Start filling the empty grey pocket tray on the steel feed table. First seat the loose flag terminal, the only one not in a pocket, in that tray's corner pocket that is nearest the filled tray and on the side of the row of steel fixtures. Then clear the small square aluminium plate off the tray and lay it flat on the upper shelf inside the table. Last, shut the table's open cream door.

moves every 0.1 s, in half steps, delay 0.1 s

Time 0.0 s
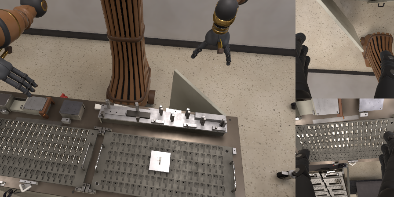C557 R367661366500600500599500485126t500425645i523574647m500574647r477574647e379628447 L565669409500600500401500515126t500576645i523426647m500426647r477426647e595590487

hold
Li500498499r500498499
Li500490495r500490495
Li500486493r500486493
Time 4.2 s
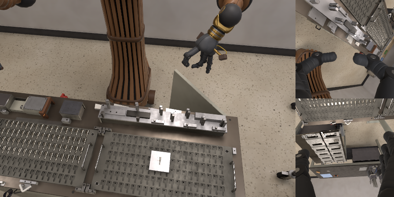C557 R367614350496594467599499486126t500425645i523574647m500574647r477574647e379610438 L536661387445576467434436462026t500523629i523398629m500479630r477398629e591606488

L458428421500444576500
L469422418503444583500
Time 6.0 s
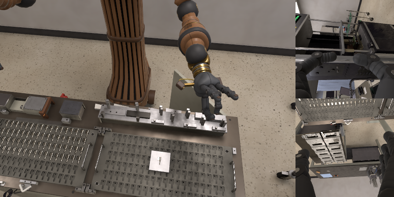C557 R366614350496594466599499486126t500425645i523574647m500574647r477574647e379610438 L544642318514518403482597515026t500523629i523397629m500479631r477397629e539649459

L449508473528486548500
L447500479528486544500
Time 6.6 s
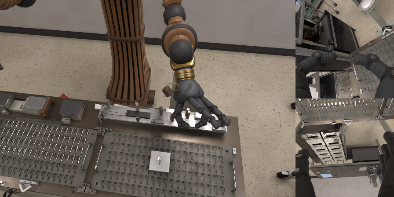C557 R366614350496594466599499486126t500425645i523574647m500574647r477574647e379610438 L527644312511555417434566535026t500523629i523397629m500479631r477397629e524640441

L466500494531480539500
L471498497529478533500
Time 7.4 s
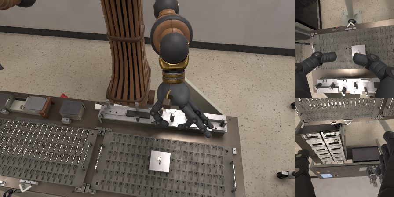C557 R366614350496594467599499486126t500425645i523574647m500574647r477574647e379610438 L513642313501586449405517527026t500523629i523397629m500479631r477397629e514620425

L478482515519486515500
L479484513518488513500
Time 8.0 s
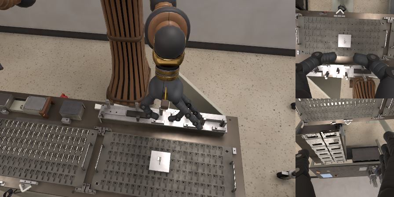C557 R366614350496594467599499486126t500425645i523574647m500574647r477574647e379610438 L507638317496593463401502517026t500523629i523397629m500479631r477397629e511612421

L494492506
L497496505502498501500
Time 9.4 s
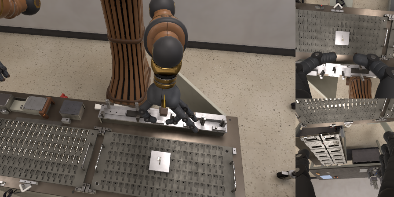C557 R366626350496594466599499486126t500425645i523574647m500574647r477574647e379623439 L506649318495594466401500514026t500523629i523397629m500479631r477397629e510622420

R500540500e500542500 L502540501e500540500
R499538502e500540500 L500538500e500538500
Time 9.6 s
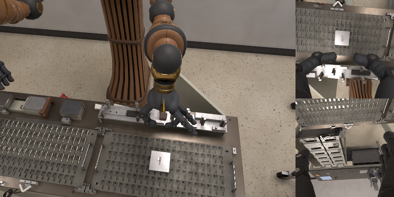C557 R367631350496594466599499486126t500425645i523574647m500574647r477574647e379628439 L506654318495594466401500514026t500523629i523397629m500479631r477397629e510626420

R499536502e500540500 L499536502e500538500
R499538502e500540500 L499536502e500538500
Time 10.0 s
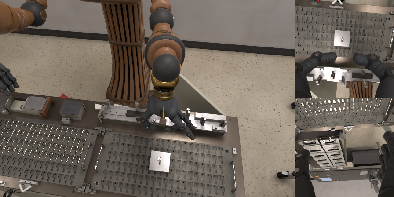C557 R366639350496594466599499486126t500425645i523574647m500574647r477574647e379634439 L506661318495594466401500515026t500523629i523397629m500479631r477397629e510633420

R502538501e500540500 L502538501e500538500
R499538502e500540500 L502536501e500538500
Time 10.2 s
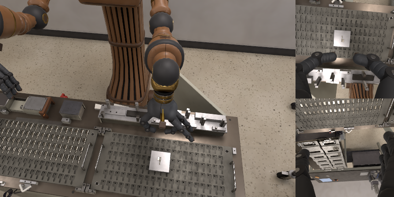C557 R367644350496594466599499486126t500425645i523574647m500574647r477574647e379640439 L506667318495594466401500515026t500523629i523397629m500479631r477397629e510639420

R499536502e500540500 L499536502e500538500
R499536502e500540500 L499538502e500538500
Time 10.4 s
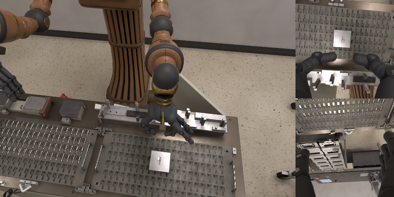C557 R366647350496594467599499486126t500425645i523574647m500574647r477574647e379643439 L506670318495594466401500514026t500523629i523397629m500479631r477397629e510641420

R500536500e500538500 L499538502e500538500
R500538500e500538500 L502538501e500536500
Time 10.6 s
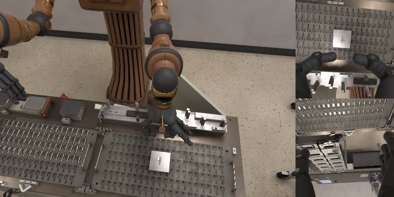C557 R366651350496594466599499486126t500425645i523574647m500574647r477574647e379647439 L506674318495594466401500515026t500523629i523397629m500479631r477397629e510645420

R502534501e500536500 L502534501e501534498
R502534501e500538500 L500534500e501534498
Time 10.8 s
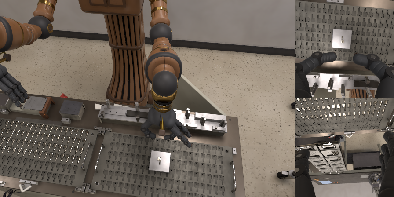C557 R366657350496594467599499486126t500425645i523574647m500574647r477574647e379653439 L506679318495594466401500514026t500523629i523397629m500479631r477397629e510651420

R500536500e500538500 L500534500e499536497
R499536502e500540500 L499536502e500538500
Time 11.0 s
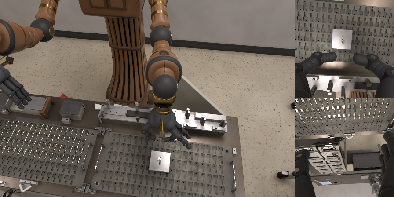C557 R367659350496594466599499486126t500425645i523574647m500574647r477574647e379655439 L506682318495594466401500514026t500523629i523397629m500479631r477397629e510653420

R499536502e500538500 L499536502e500538500
R500536500e500538500 L499536502e500536500
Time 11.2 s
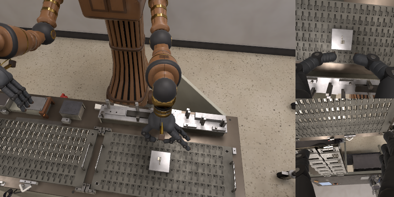C557 R366665350496594466599499486126t500425645i523574647m500574647r477574647e379661439 L506687318495594466401500514026t500523629i523397629m500479631r477397629e510660420

R500536500e500538500 L500534500e501534498
R500536500e500540500 L502536501e501536498
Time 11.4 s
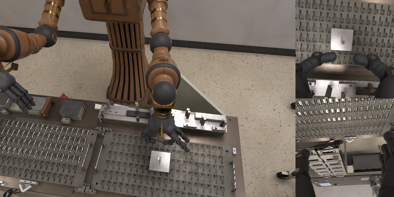C557 R366668350496594467599499486126t500425645i523574647m500574647r477574647e379663439 L506690318495594466401500515026t500523629i523397629m500479631r477397629e510662420

R499538502e500542500 L502540501e500540500
R499538502e500542500 L500540500e500540500
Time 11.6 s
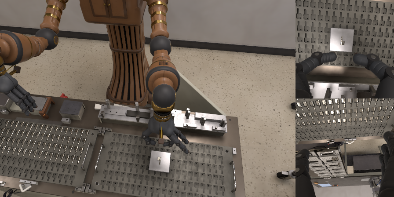C557 R366673350496594466599499486126t500425645i523574647m500574647r477574647e379670439 L506696318495594466401500515026t500523629i523397629m500479631r477397629e510668420

R502540501e500542500 L499540502e500540500
R502538501e502540501 L499536502e500538500
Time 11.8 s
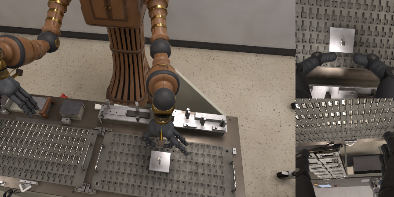C557 R366677350496594466599499486126t500425645i523574647m500574647r477574647e379674439 L506700318495594466401500515026t500523629i523397629m500479631r477397629e510672420

R500534500e500538500 L500534500e500536500
R500538500e500540500 L500538500e501538498
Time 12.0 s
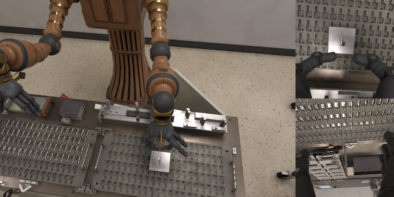C557 R367682350496594466599499486126t500425645i523574647m500574647r477574647e379678439 L506704318495594466401500514026t500523629i523397629m500479631r477397629e510676420

R500540500e500542500 L499540502e500540500
R500538500e500540500 L499538502e500540500
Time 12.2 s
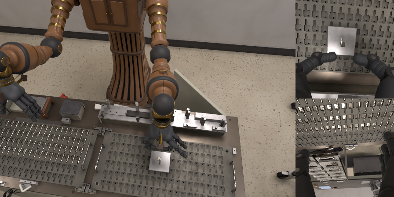C557 R366685350496594466599499486126t500425645i523574647m500574647r477574647e379680439 L506707318495594466401500514026t500523629i523397629m500479631r477397629e510679420

R499534502e500538500 L502534501e501536498
R501528503e501534498 L502528501e501532498
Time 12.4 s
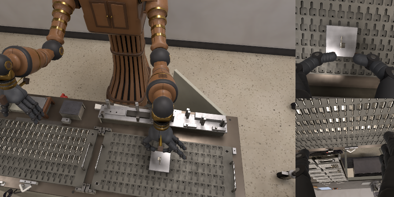C557 R366689350496594466599499486126t500425645i523574647m500574647r477574647e379685439 L506712318495594466401500515026t500523629i523397629m500479631r477397629e510683420

R502520501e499526497 L500520500e499526497
R500512500e501516498 L500514500e499516497
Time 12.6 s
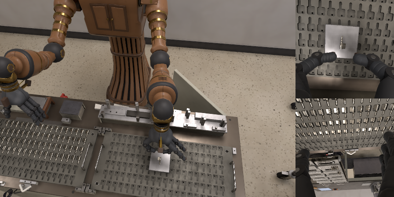C557 R367693350496594467599499486126t500425645i523574647m500574647r477574647e379690438 L506716318495594466401500515026t500523629i523397629m500479631r477397629e510688420

hold
hold
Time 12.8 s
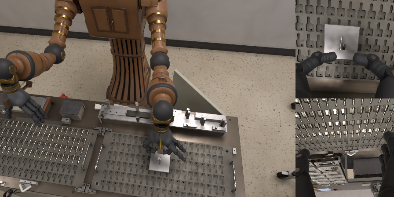C557 R366694350496594467599499486126t500425645i523574647m500574647r477574647e379690438 L506717318495594466401500515026t500523629i523397629m500479631r477397629e510689420

hold
hold
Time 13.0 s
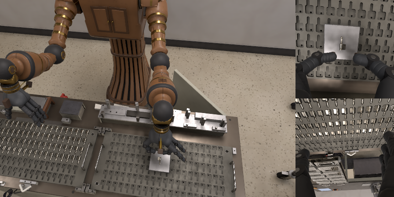C557 R366694350496594466599499486126t500425645i523574647m500574647r477574647e379690438 L506717318495594466401500515026t500523629i523397629m500479631r477397629e510689420

hold
L503526499503502499500
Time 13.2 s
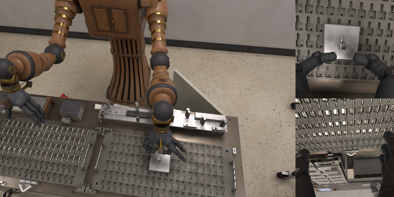C557 R366694350496594467599499486126t500425645i523574647m500574647r477574647e379690438 L506717318495594466401500515026t500523629i523397629m500479631r477397629e510689420

L505552499505502499500
L505558499
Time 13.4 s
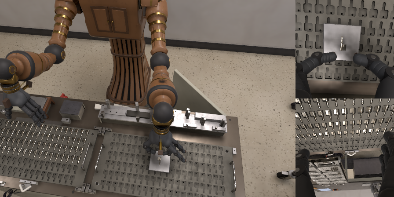C557 R366694350496594467599499486126t500425645i523574647m500574647r477574647e378690438 L507723318495595468401500515026t500523629i523397629m500479631r477397629e510689420

L505548499503500499500
L504534500
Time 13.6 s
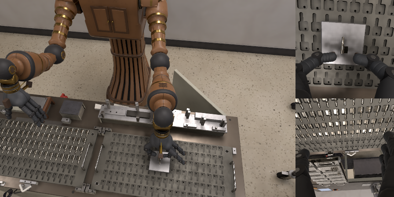C557 R366694350496594467599499486126t500425645i523574647m500574647r477574647e378690438 L507727318495595469401500515026t500523629i523397629m500479631r477397629e510690420

L502522501
L500518500
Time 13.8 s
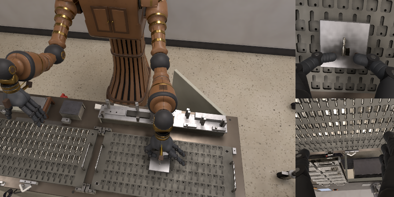C557 R366694350496594467599499486126t500425645i523574647m500574647r477574647e378690438 L508730318496595469401500515026t500523629i523397629m500479631r477397629e510690420

L500518500
hold
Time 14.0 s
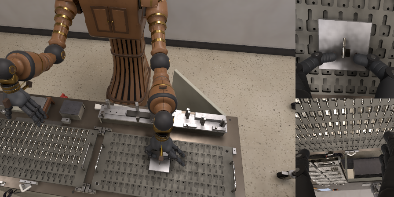C557 R366694350496594467599499486126t500425645i523574647m500574647r477574647e378690438 L508732318496595469401500515026t500523629i523397629m500479631r477397629e510691420

hold
L500506500502500501500
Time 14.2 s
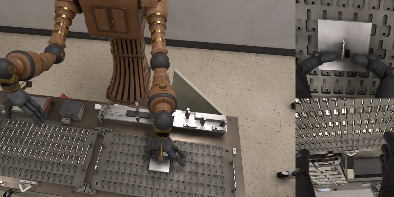C557 R366694350496594466599499486126t500425645i523574647m500574647r477574647e378690438 L508732318495595469401500515026t500522629i523397629m500479630r477397629e510691421

hold
hold
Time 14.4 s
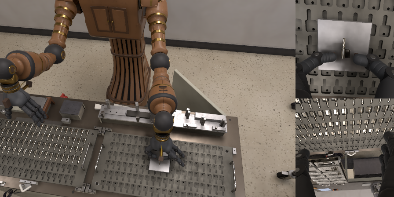C557 R366694350496594466599499486126t500425645i523574647m500574647r477574647e378690438 L508733318495595470401500515026t500522629i523397629m500479630r477397629e510690420

L502504501
L502500501t500497501m500504501
Lt500496500
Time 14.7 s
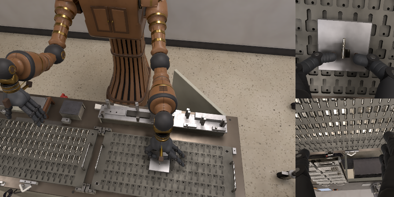C557 R366694350496594467599499486126t500425645i523574647m500574647r477574647e379690438 L508732318495595470401500516025t500522629i523397629m500479630r477397629e511690420

Lt500496500m500505500
Lt500496500m500505500
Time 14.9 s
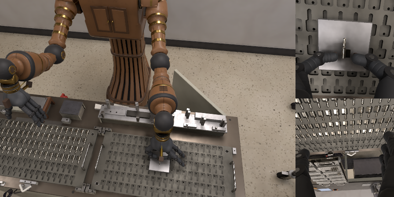C557 R366694350496594467599499486126t500425645i523574647m500574647r477574647e379690438 L508732318495595470401500515020t500520629i523397629m500482631r477397629e511690420

Lm500505500
Lt500497500m500505500
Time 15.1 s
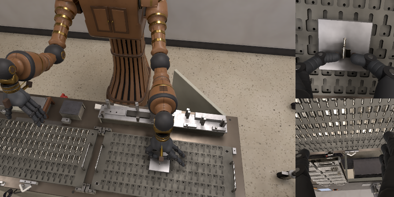C557 R366694350496594467599499486126t500425645i523574647m500574647r477574647e379690438 L508732318495595470401500515014t500518629i523397629m500486631r477397629e511690420

Lt500497500m500505500
Lt500497500m500505500
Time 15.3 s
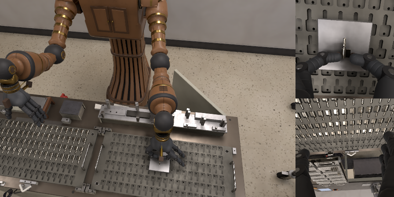C557 R366694350496594467599499486126t500425645i523574647m500574647r477574647e379690438 L508732318495595470401500515011t500516629i523397629m500488631r477397629e511690420

Lt500501500m500501500
Lt500499499i500503502m500503498r500503502
L500500500t500498498i500506505m500505497r500506505
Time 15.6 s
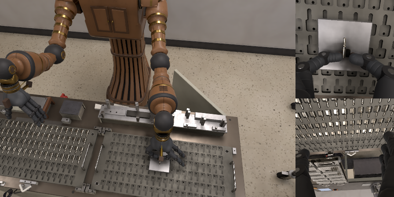C557 R366694350496594466599499486126t500425645i523574647m500574647r477574647e379690438 L508732318495595470401500515010t500516629i523397629m500489631r477397629e511690420

L500494500t500496498i500506505m500506497r500506505
L497482501i500506505m500505498r500506505
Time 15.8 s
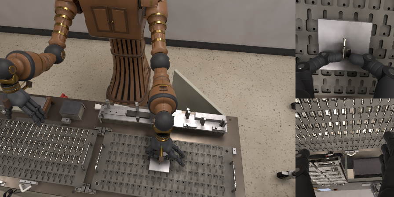C557 R366694350496594467599499486126t500425645i523574647m500574647r477574647e379690438 L508732318495595470401500515009t500517629i523401632m500490630r477401632e511690420

L494458503i500506505m500504498r500506505
L484444507t500497499i500507505m500503499r500507505
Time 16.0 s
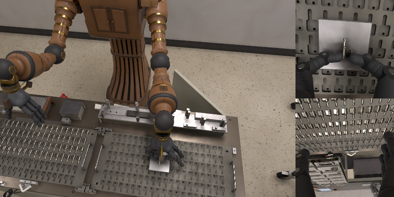C557 R366694350496594467599499486126t500425645i523574647m500574647r477574647e379690438 L507730318495595470401500515009t500517629i523404635m500490630r477404635e510690420

L453458521499500497500
L421480538i500503502r500503502
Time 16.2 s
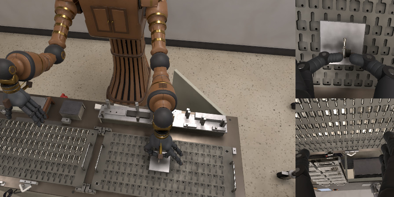C557 R366694350496594467599499486126t500425645i523574647m500574647r477574647e379690438 L506725318495595470401500516009t500516629i523407637m500490630r477407637e510689420

L402496545
L400502546501500498500
